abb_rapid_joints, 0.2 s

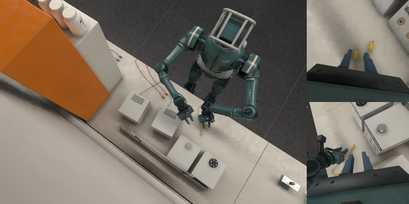R joints 74 17 -68 82 -98 65 -15, 545 67 209, 19 62 -77, 96 -29 0, 25. L joints 89 29 -121 107 -129 83 136, 471 194 37, 41 40 -82, 70 -71 0, 36. Torso joints 504. Base. Camera 903 71 1711, -22 -20 -96, -54 84 -5
T_ROB_R: MoveAbsJ [73.9,17.5,-68.3,82.2,-98.4,65.0,-14.6], vmax, fine, tool0;
T_ROB_R: g_MoveTo 25.3;
T_ROB_L: MoveAbsJ [88.6,28.7,-121.3,107.0,-129.4,83.2,135.5], vmax, fine, tool0;
T_ROB_L: g_MoveTo 35.6;
Set_torso [503.9];
Set_base [0.0,0.0,0.0];

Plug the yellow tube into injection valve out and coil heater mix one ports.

T_ROB_L: MoveAbsJ [86.2,28.1,-122.1,105.7,-131.6,82.3,136.6], vmax, fine, tool0;
